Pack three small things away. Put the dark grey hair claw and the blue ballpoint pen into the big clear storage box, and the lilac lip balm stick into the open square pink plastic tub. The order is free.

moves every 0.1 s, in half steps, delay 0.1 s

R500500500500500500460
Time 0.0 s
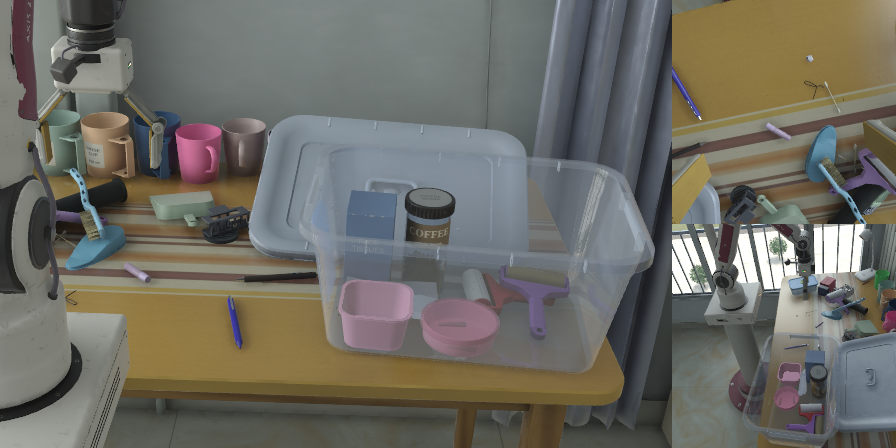C528 R422639558500600500400500500144

R506500511500504500460
R516502525502510499460
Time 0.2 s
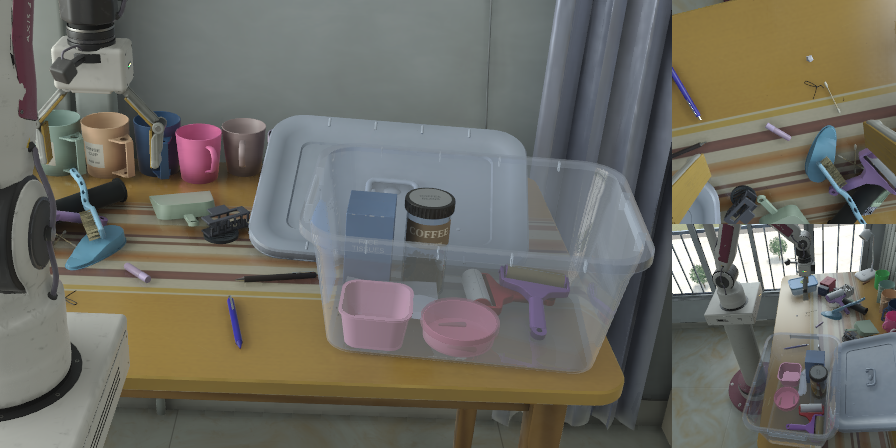C528 R422639558500600500400500500144

R533504553503518496500
R551506577504526495460
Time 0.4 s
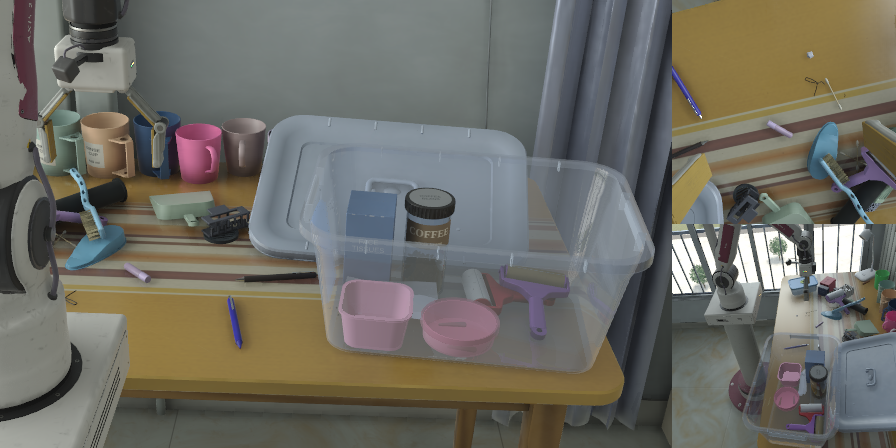C528 R424639560500600500400500503136

R566508601504534495460
R574510615506540494463
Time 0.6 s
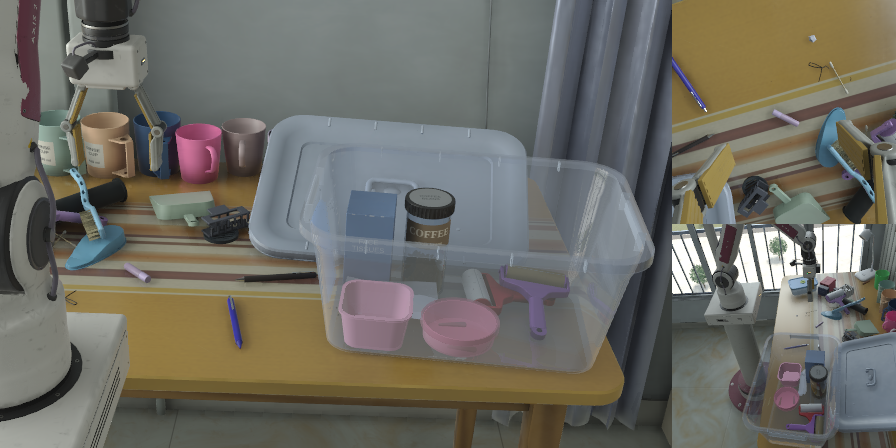C528 R428640567502600501401501510104

R579512621506544494500
R579514625508544493500
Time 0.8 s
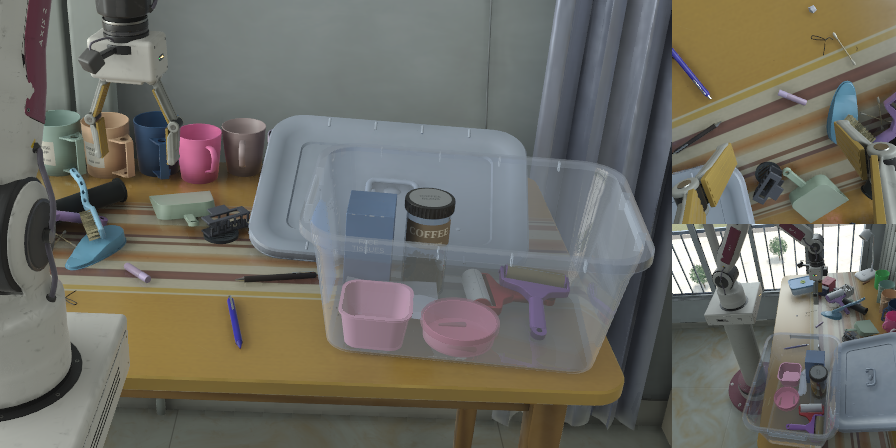C528 R434641576503600502402502521091

R580524623508544493500
R576540620511544494500
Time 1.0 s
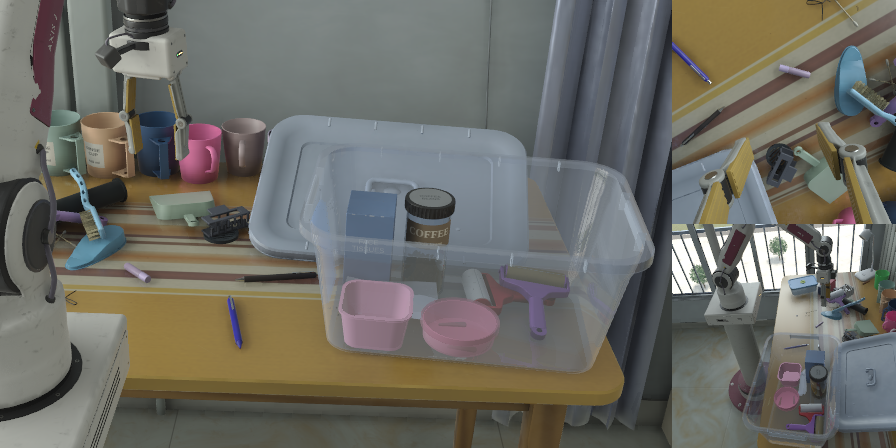C528 R440642586505600503406503533067

R570562612511544494500
R560584602511544494500
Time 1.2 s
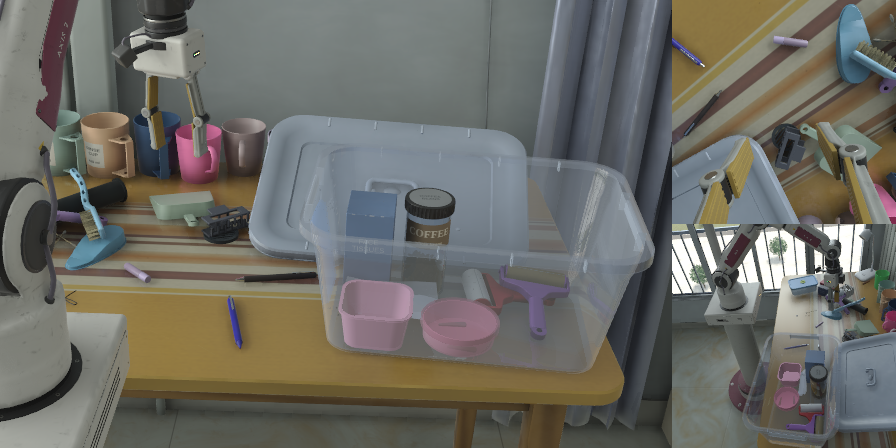C528 R446645595506600504410504544067

R550604589511544494500
R541620576512544496500
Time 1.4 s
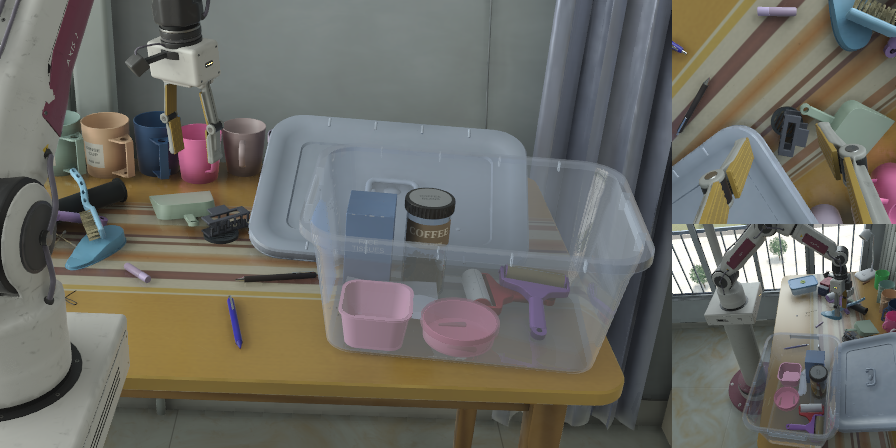C528 R451652604508599506417504555067

R533626564512542496500
R527624558512540496500
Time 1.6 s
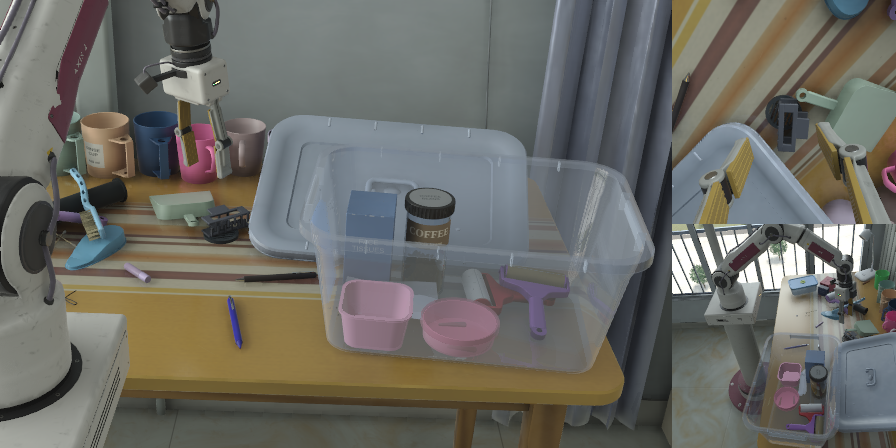C528 R454661610510599507424503565067

R521608548512534496500
R516586537510526497500
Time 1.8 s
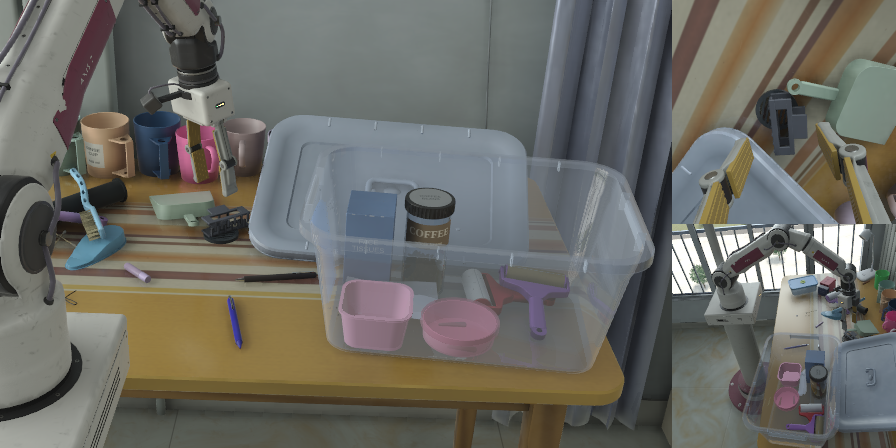C528 R456671614512599508432502573067

R511556524508518498500
R505532513
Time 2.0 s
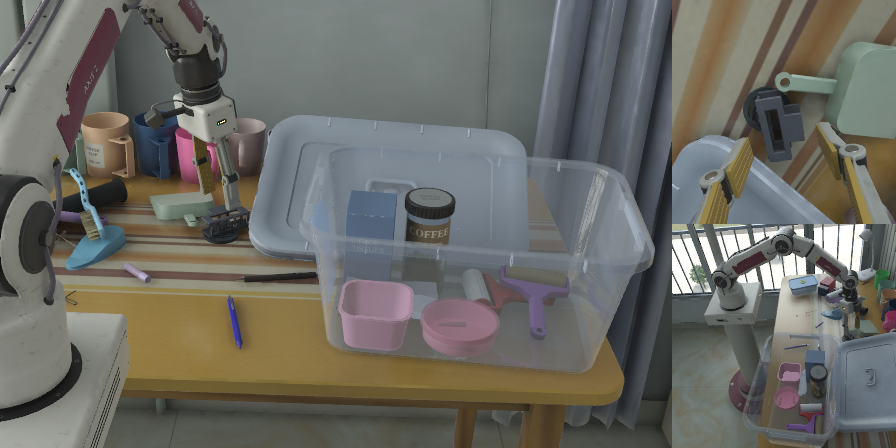C528 R458678617513599509437501578067

hold
hold
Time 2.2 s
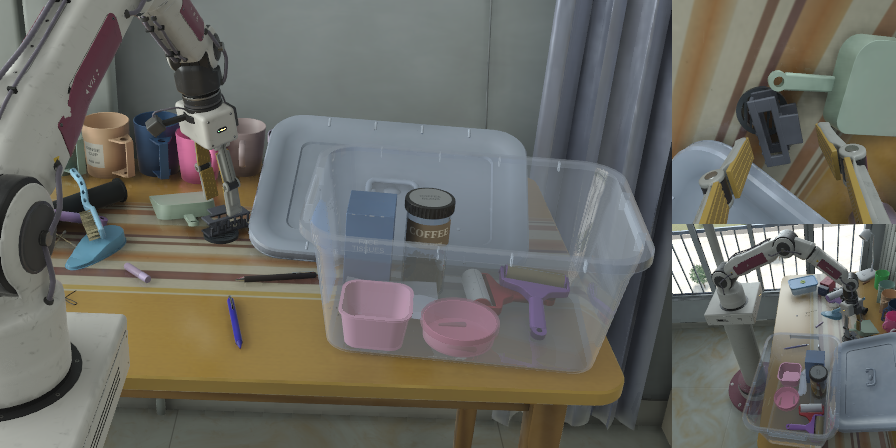C528 R458680618514598510440500580067

hold
hold
R498514496
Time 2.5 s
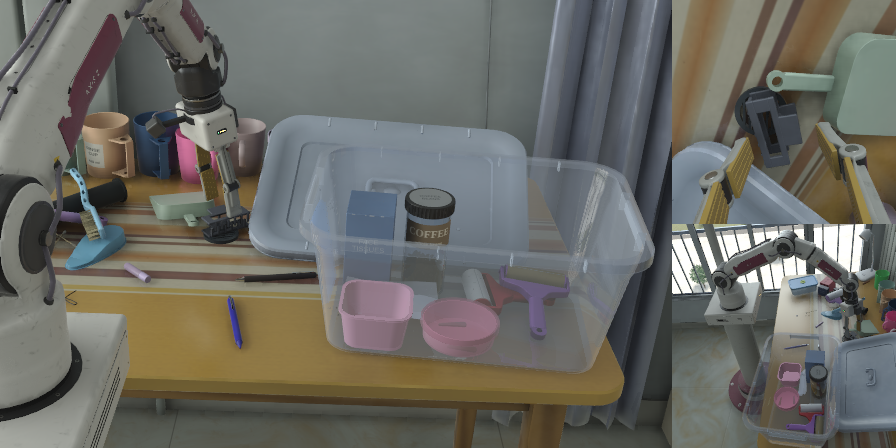C528 R458680618514598511440500580067

R500530496
R503546496
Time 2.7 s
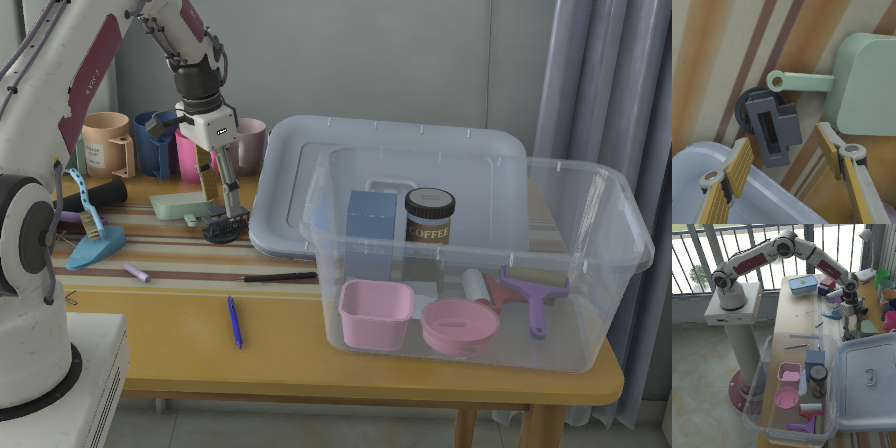C528 R458681618514598511440500580067

R504548500
R504538500
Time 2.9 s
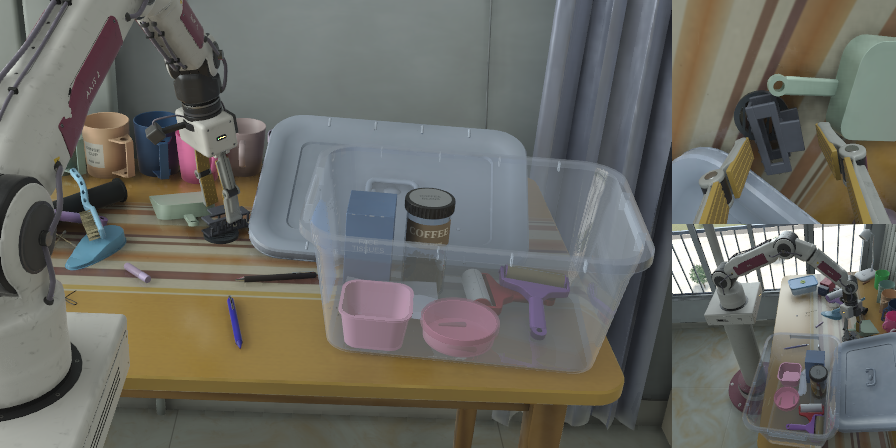C528 R458684618514598511440500580067

hold
hold
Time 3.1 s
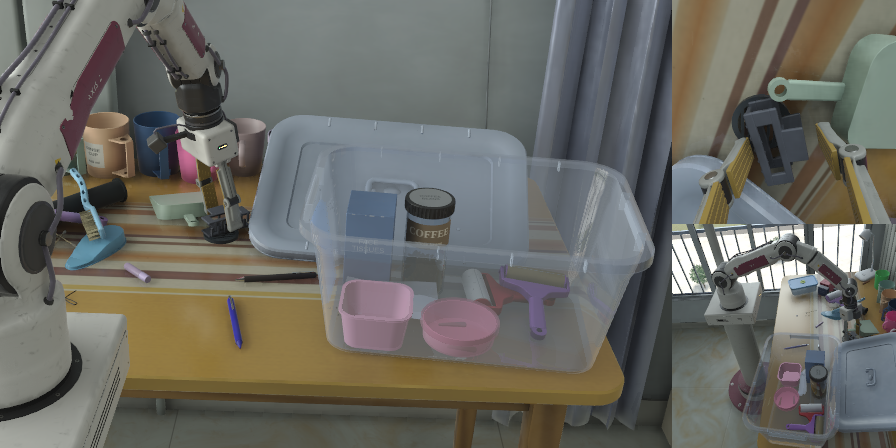C528 R459688618514598511440500580067

hold
hold
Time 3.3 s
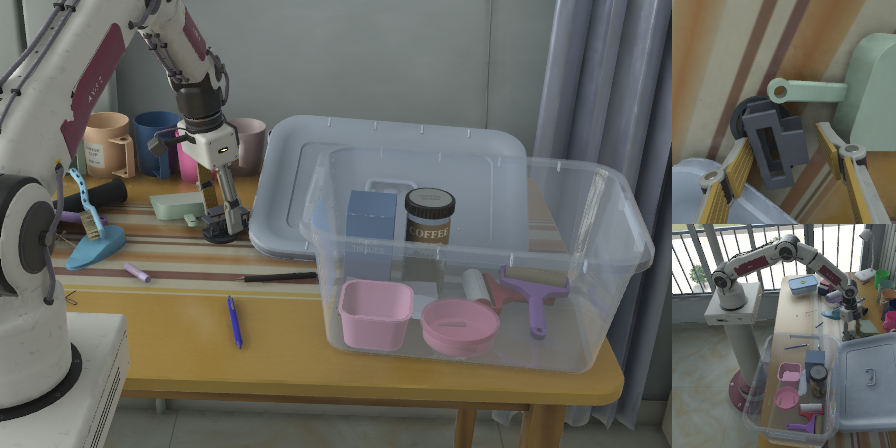C528 R459689618514598511440500580067

R500500500500500500474
hold
hold
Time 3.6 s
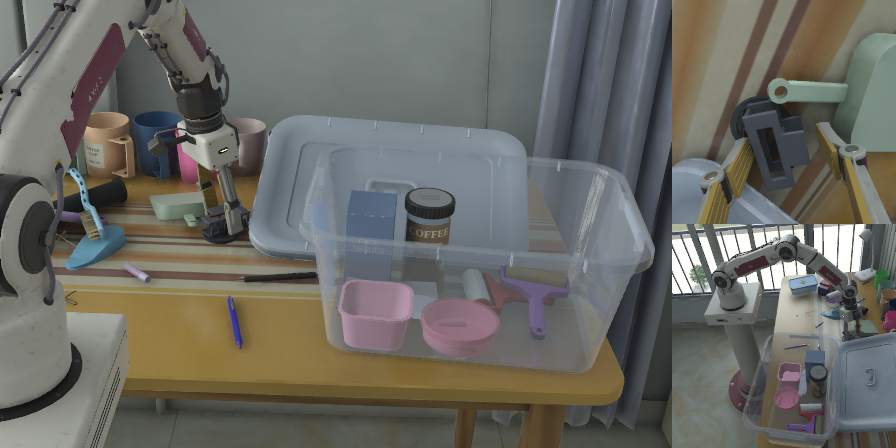C528 R459689618514598511440500580067

hold
hold
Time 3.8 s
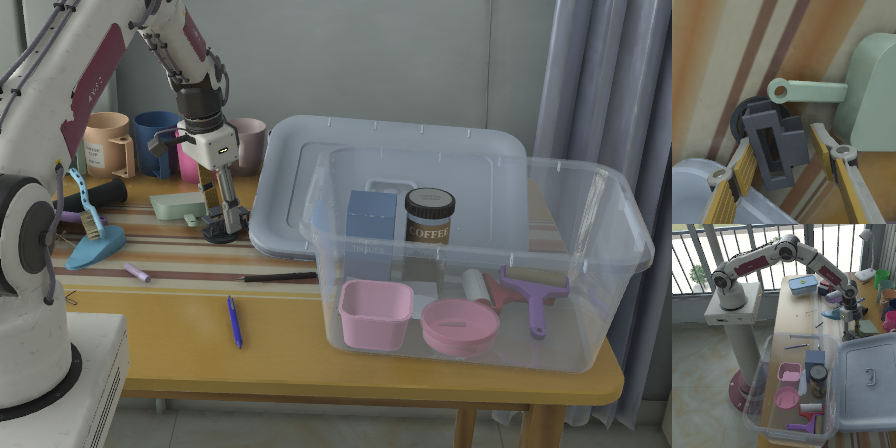C528 R459689618514598511440500580047

hold
R500496500
R497480499500500500493
R494458497500500500504
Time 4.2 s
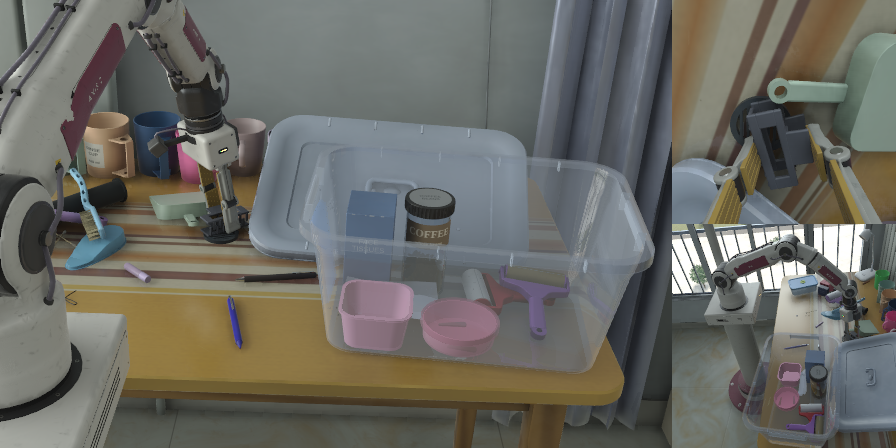C528 R459689618514598511440500580047

R491424491500504500500
R489396483501510502500
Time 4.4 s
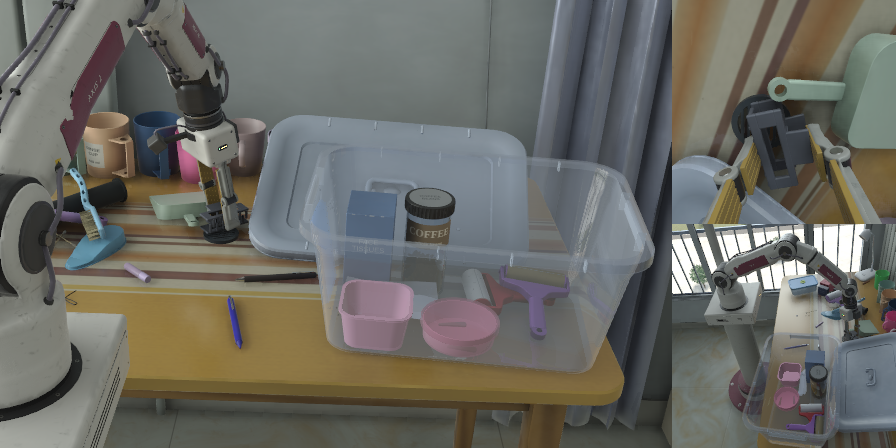C528 R458686617514598511440500580047

R494374472501514502500
R502366458501518502500
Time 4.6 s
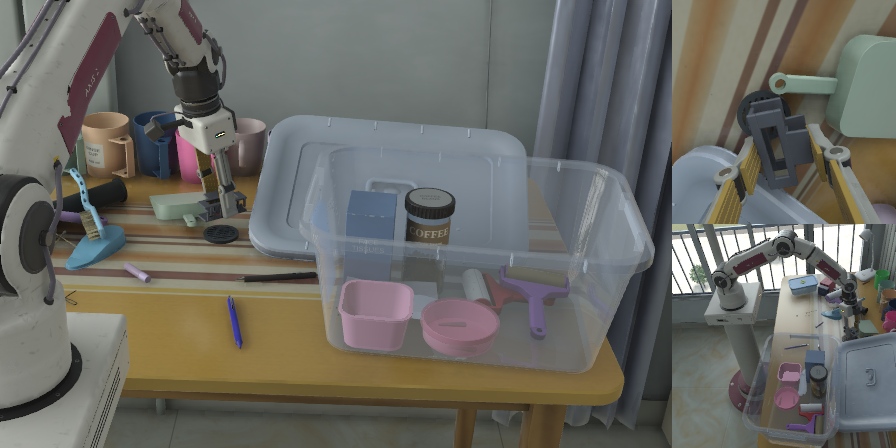C528 R458679617514598511441499581047

R512362446503520501500
R519362438503520501500
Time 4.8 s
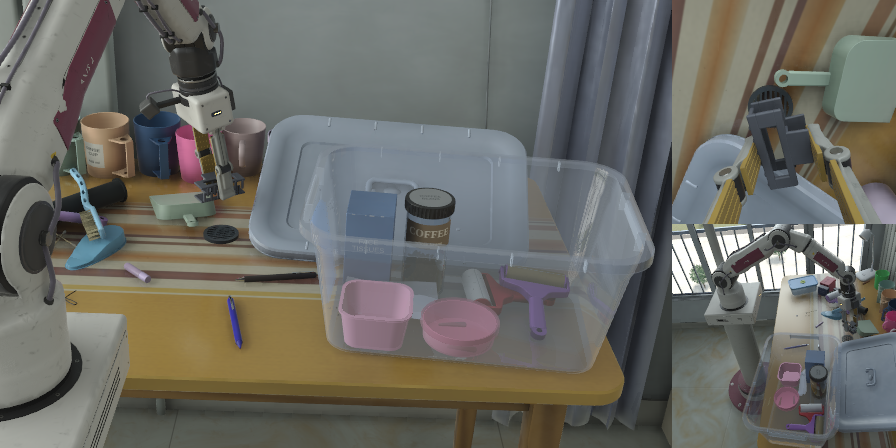C528 R457668614514598511445498583047

R525364432503520501500
R532368428501520502500
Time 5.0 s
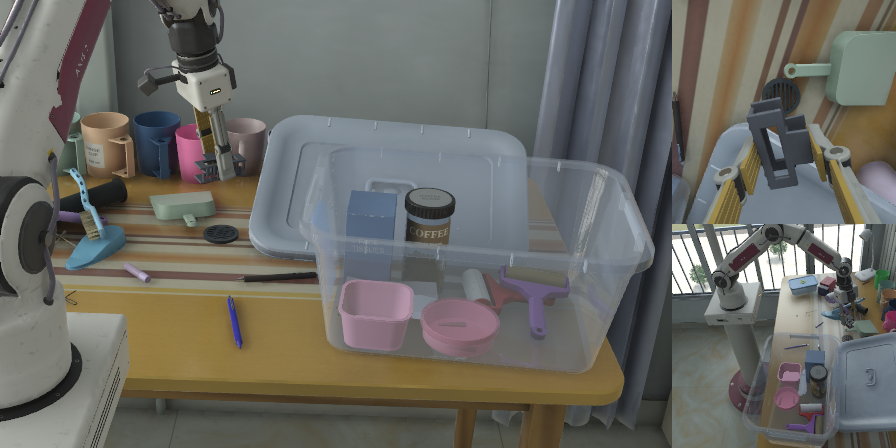C528 R458660610515598512448498586047

R548380421501520502500
R563396416503520501500
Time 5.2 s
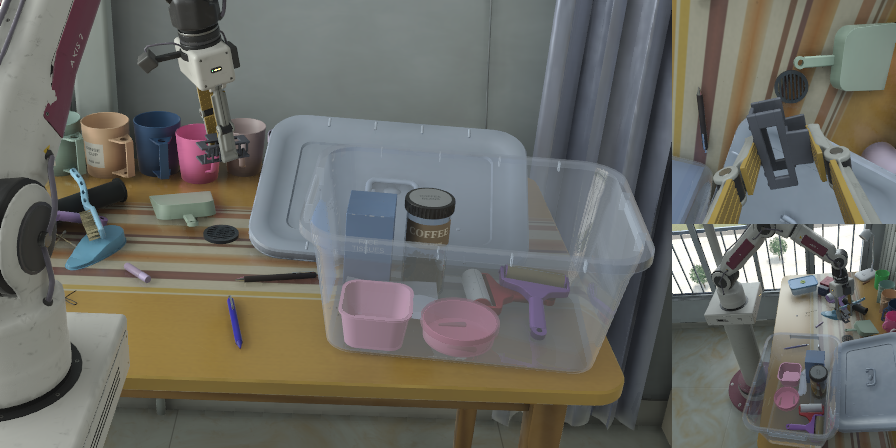C528 R461646604515598512454496589047

R586422410503520501500
R604446410503520501500
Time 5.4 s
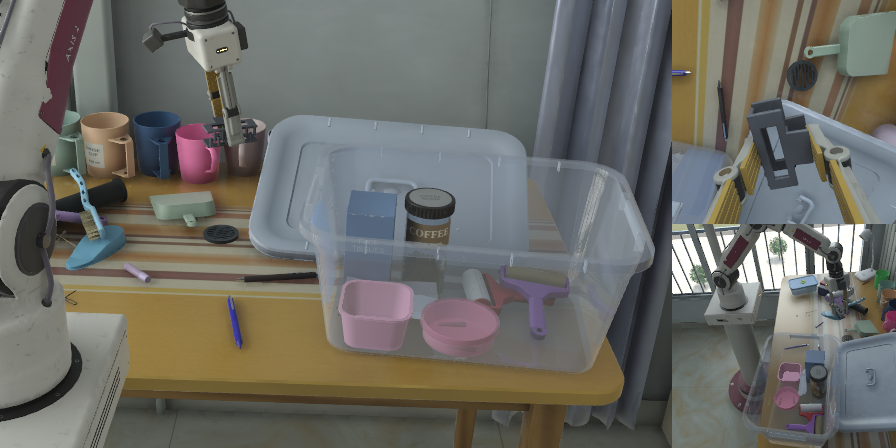C528 R465637597515598512459495591047

R618470411503522501500
R623486413503522501500
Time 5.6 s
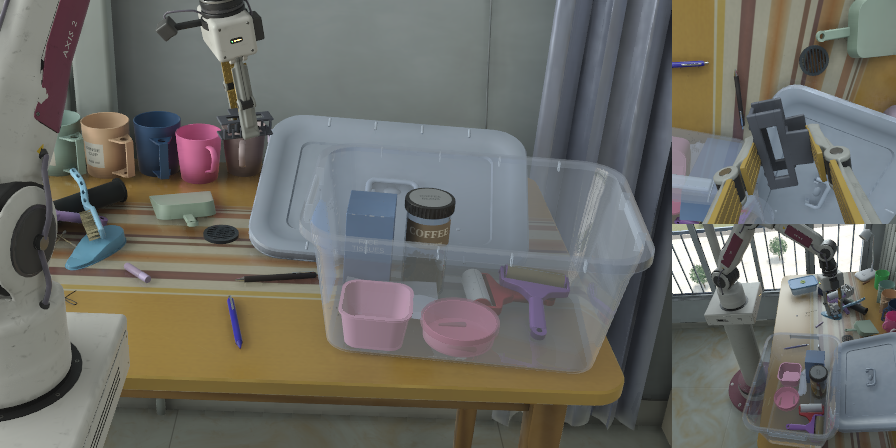C528 R473632590515598512464494593047

R626496414503520501500
R627498415503520501500
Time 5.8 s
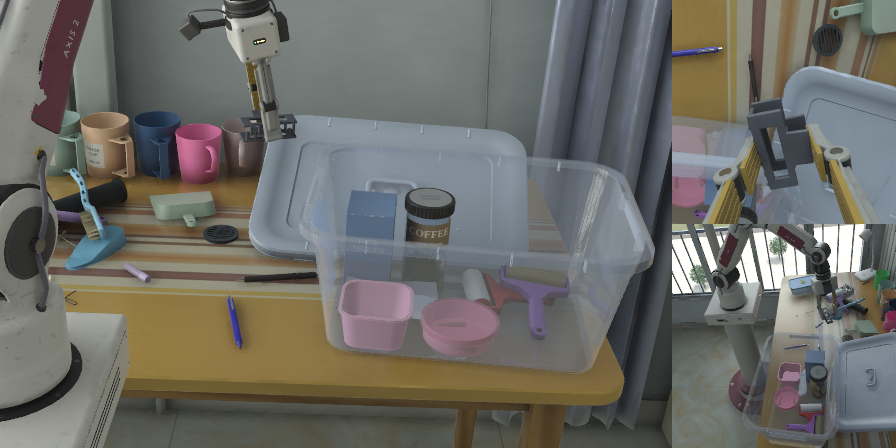C528 R483631583515598512470493595047

R629500414503520501500
R629498414504520500500
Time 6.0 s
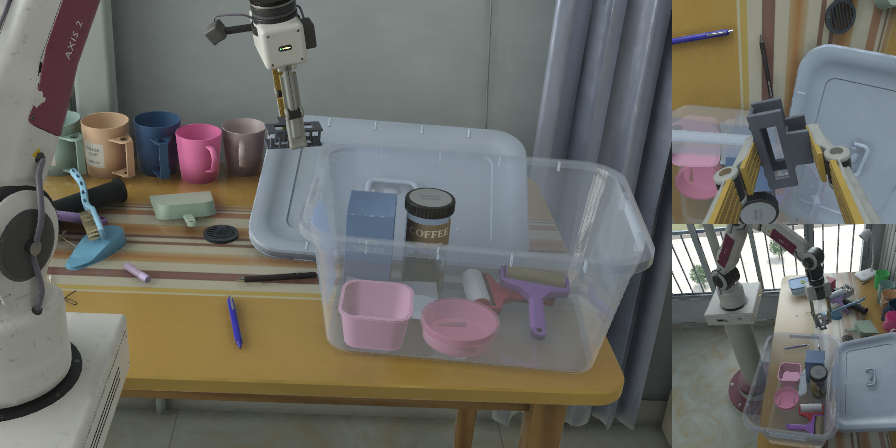C528 R493631576515598512475492597047

R629500414504520500500
R629500414504520500500
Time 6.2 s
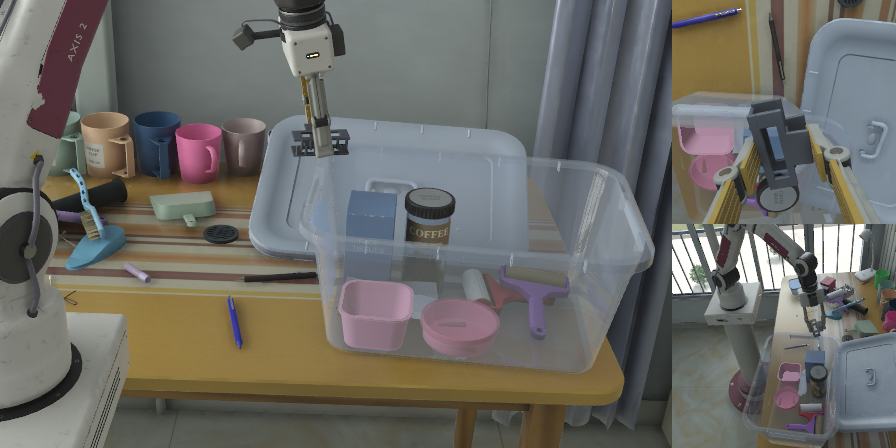C528 R503630570516598513481490598047

R629500414503520501500
R629500414503520501500
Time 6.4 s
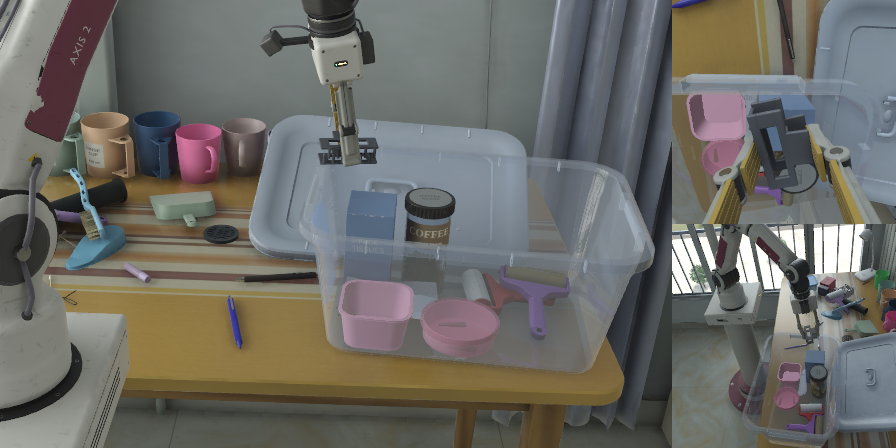C528 R513630563516598513486489598047

R623500417503520501500
R615500422503518501500
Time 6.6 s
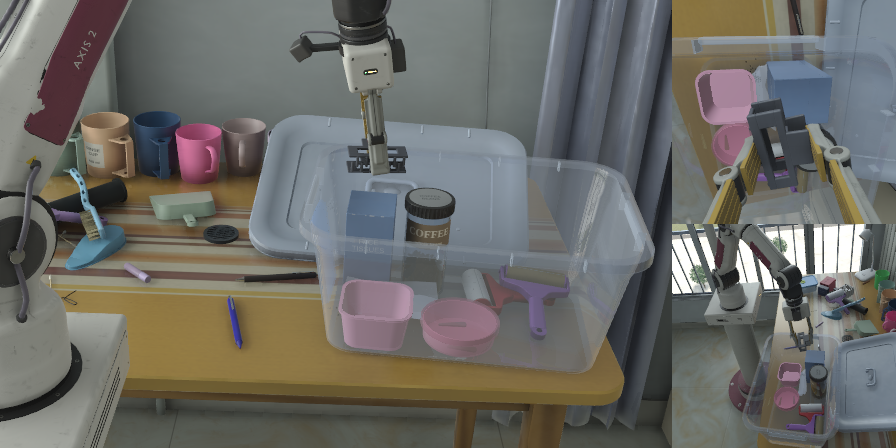C528 R524630556516598513491488599047

R595500437502516499500
R572500452502512499500
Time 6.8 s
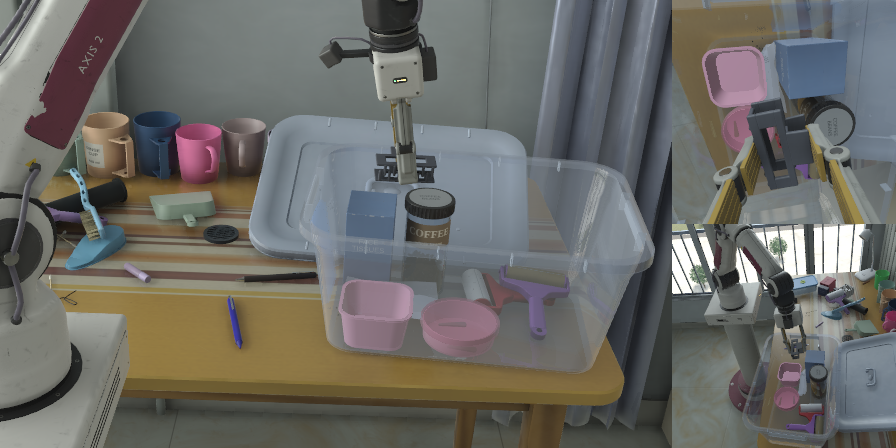C528 R533630549516598513497487599047

R544500472
hold
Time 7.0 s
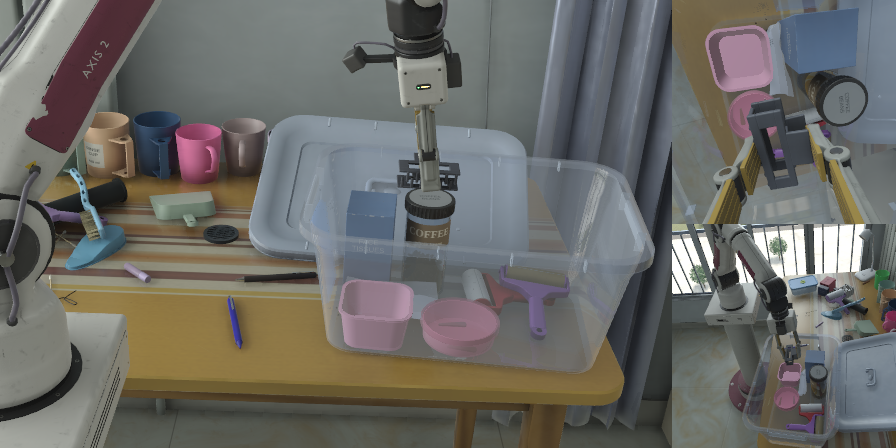C528 R540630545517598513501486599047

hold
R502500499
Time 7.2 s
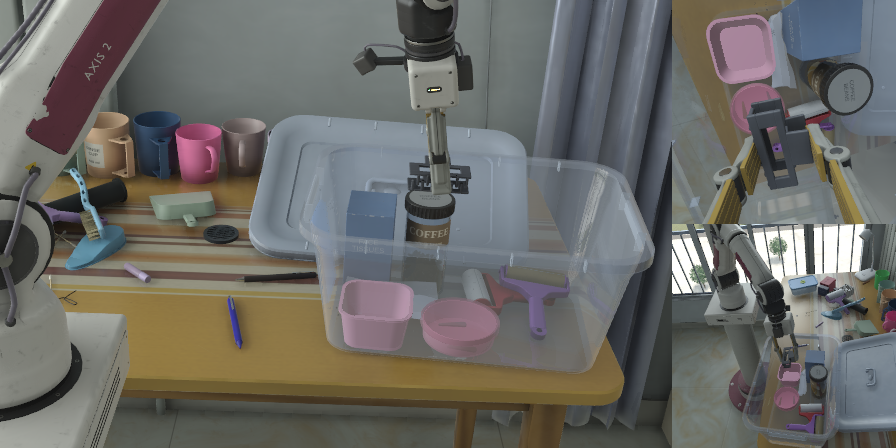C528 R542630543517598513502486599047

hold
hold
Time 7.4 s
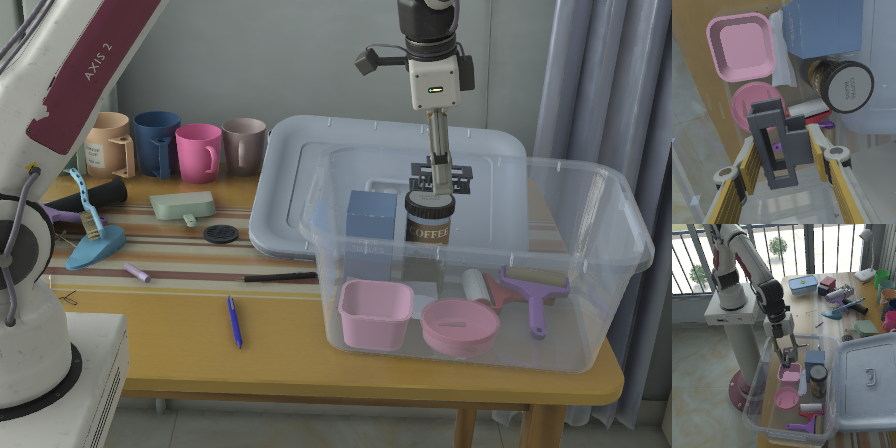C528 R543630543517598513502486599047

R504520500497500499500
R512542501493500499500
R520578503488500499500
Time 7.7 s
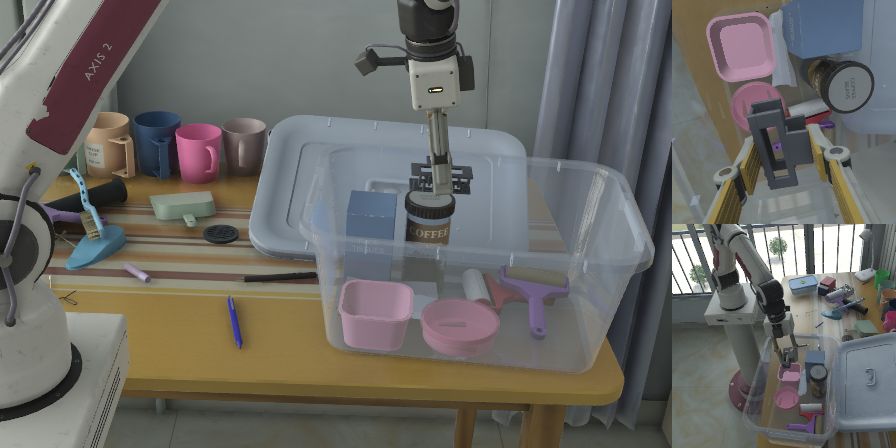C528 R543630543517598513502486599047

R528604505484500500500
R534628504482500501500
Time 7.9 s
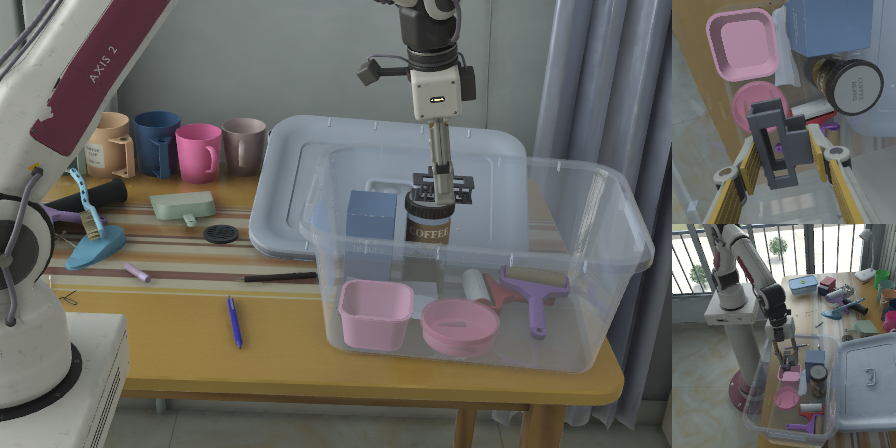C528 R544636543517598510502489599047

R536640503481500499500
R535644502
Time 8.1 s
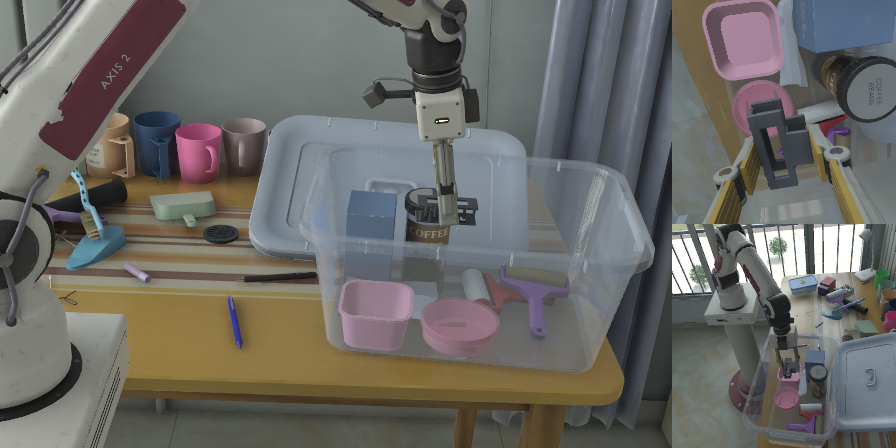C528 R547645544517598505502494600047

R530640500
R523622501
